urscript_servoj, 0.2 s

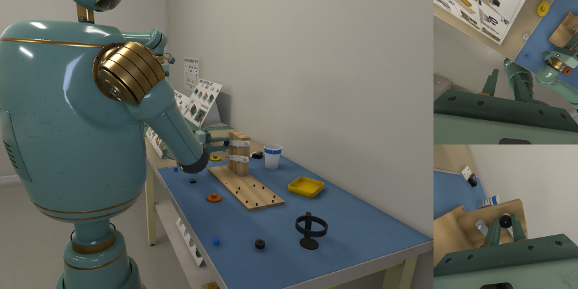R joints 42 -6 -80 66 -20 -107 45, 541 26 126, 96 -28 0, -1 -4 100, 23. L joints 123 61 -111 118 139 -108 89, 393 287 300, 0 0 -100, 0 -100 0, 32. Torso joints 412. Base. Camera -234 -840 486, 61 73 -30, 77 -64 2
servoj([0.7288, -0.1125, -1.4016, 1.1511, -0.3423, -1.8689, 0.7796]) # right
rq_move(201) # right
servoj([2.1548, 1.0723, -1.9287, 2.0610, 2.4273, -1.8779, 1.5452]) # left
rq_move(180) # left
set_torso([0.412])
set_base([0.000, 0.000, 0.0000])

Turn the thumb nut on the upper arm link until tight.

servoj([0.6660, -0.1298, -1.3048, 1.1474, -0.4684, -1.7997, 1.1986]) # right
rq_move(214) # right
servoj([2.1530, 1.0714, -1.9291, 2.0604, 2.4255, -1.8765, 1.5445]) # left
set_base([0.000, 0.000, 0.0003])
